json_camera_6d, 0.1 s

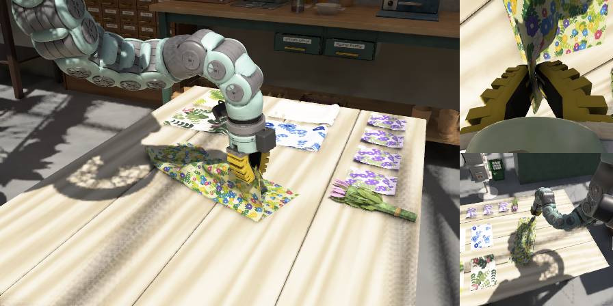R 40 36 877, 10 84 54, 70 -45 56, 1. Camera 513, 2 -90 -44
{"arm": {"position": [0.040, 0.036, 0.877], "rotation": [-0.710, -0.317, 0.629, 0.697, -0.446, 0.561], "gripper": 0.001}}

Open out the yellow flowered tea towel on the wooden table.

{"arm": {"position": [0.008, 0.051, 0.844], "rotation": [-0.702, -0.319, 0.637, 0.696, -0.498, 0.518], "gripper": 0.001}}
